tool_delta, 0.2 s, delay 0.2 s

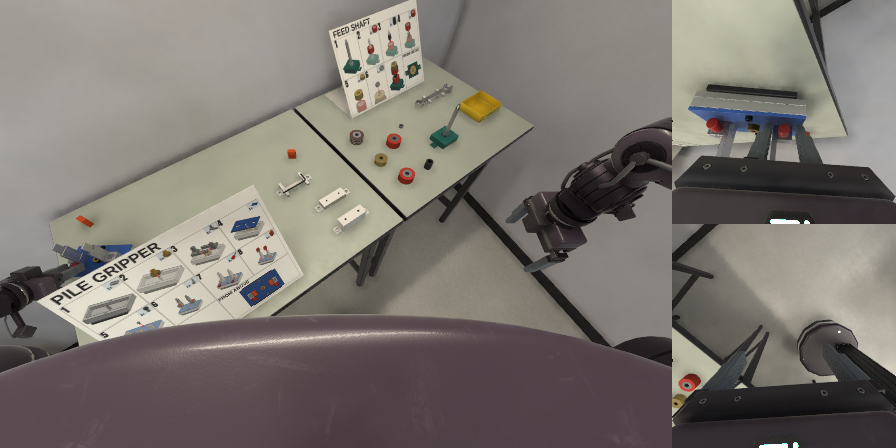R 418 531 246, 0 100 0, 1 0 -100, 110. L -710 667 231, -2 70 71, -100 0 -3, 33. Base. Camera 724, 0 88 48, 100 0 0

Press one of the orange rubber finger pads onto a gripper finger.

R500500500 L501500498 B500500500
